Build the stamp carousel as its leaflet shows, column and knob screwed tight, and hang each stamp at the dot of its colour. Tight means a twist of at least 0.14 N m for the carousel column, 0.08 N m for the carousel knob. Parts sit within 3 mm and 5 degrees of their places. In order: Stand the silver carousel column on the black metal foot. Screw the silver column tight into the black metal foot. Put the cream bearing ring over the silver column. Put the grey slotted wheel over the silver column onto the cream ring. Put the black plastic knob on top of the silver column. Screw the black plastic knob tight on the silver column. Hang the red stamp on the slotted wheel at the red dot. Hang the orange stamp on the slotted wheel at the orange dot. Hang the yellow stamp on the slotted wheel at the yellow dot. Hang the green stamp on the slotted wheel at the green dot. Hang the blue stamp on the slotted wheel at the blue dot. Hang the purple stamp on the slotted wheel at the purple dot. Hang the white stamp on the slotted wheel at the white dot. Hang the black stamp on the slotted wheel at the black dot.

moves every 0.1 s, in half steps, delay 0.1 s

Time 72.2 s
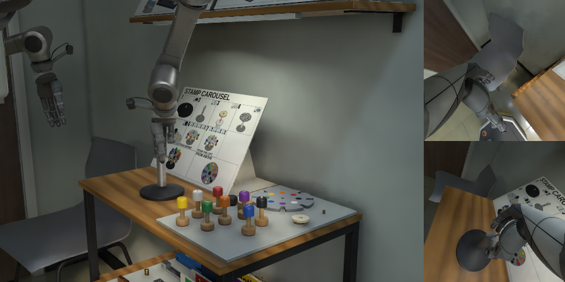C513 R462580570499600501488499599046t514520634i526581635m507582635r489543571e491459502 L382559612537586464537451421104t509510633i525388635m506387635r489387631e287517610

R498498498502530500500t500503499i499500500m500501500
R498498498502550500500t500507498i499501499m500502499r500501497
R500500498500576500500t501513497i499498499m500500499r500500497
R498500500500596500500t501513497m500497499r500500497e499562508
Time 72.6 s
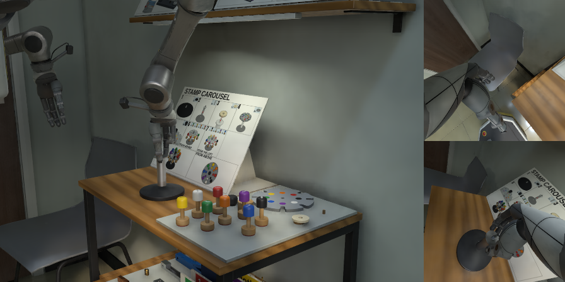C513 R463580570499600501511499599038t514523634i525577635m507578635r489543570e494464498 L382559612537586464537451421104t509510633i525388635m506387635r489387631e287517610

R498498500502604500500t501514497i500495499m500495499r500500497
R498498502500604498500t501514497i500494499m500496499r500500497
R498498502500606498500t501513497r500500497
R498498502500606498500t501514497r500501497
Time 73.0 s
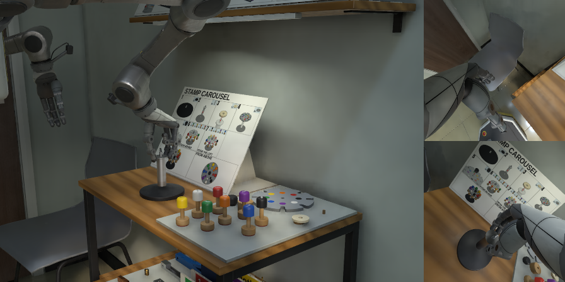C513 R463580569499600502575499567034t514525634i525575635m507575634r489544566e492477502 L382559612537586464537451421104t509510633i525388635m506387635r489387631e287517610

R498498502500606498500t501514497r500501497
R500498502500606498500t501514497r500501497
R500498502500604498500t501514497
R500498500500604498500t501513497r500501498
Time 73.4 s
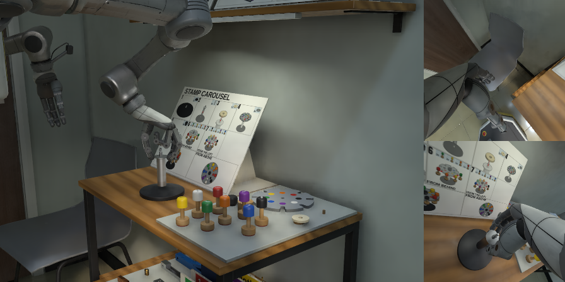C513 R463580569501600502600499495034t514525634i526575635m507575634r489545562e483488512 L382559612537586464537451421104t509510633i525388635m506387635r489387631e288517610

R500500498498606500500t501513497m500495499e455538532
R500500498498606500500t501512498r500502499e457520530
R500498498500606500500t501512498e463518527
R500498498502606500500t501512498e474516518
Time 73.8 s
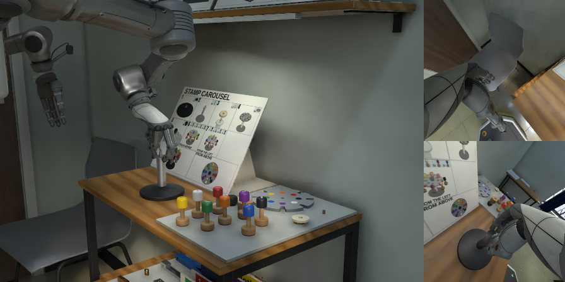C513 R463580568502600499560499420033t515527634i526576635m507576635r489546560e473496519 L382559612537586464537451421104t509510633i525388635m506387635r489387631e288517610

R500498498502604500500t500511498i499493499
R498498498500604500500t500511498
R498500496500604500500t500511497
R498500496502604500500t500511497
